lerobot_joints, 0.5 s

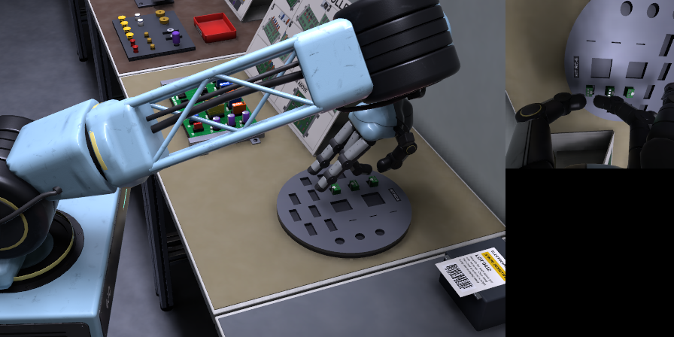R joints 3 66 60 97 -66 60 -114, 621 409 47, -2 0 -100, -97 -26 2, 10, tips 0 -18 157, 30 125 157, 0 16 160, -30 117 164. Torso joints 581. Camera 346 -684 919, 2 79 -62, 100 -3 0
{"j1.pos": 2.9, "j2.pos": 66.1, "j3.pos": 59.8, "j4.pos": 97.4, "j5.pos": -65.5, "j6.pos": 59.7, "j7.pos": -114.0, "grip.pos": 7, "thumb_x.pos": 0.0, "thumb_y.pos": -17.8, "thumb_z.pos": 157.4, "index_x.pos": 30.3, "index_y.pos": 124.6, "index_z.pos": 156.8, "middle_x.pos": 0.0, "middle_y.pos": 16.0, "middle_z.pos": 160.3, "ring_x.pos": -30.3, "ring_y.pos": 116.6, "ring_z.pos": 163.9, "t1.pos": 580.8}

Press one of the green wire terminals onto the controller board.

{"j1.pos": 2.7, "j2.pos": 66.3, "j3.pos": 59.3, "j4.pos": 97.6, "j5.pos": -66.1, "j6.pos": 59.1, "j7.pos": -113.5, "grip.pos": 7, "thumb_x.pos": 0.0, "thumb_y.pos": -17.7, "thumb_z.pos": 157.5, "index_x.pos": 30.3, "index_y.pos": 124.7, "index_z.pos": 156.7, "middle_x.pos": 0.0, "middle_y.pos": 16.3, "middle_z.pos": 160.5, "ring_x.pos": -30.3, "ring_y.pos": 122.3, "ring_z.pos": 159.4, "t1.pos": 580.7}
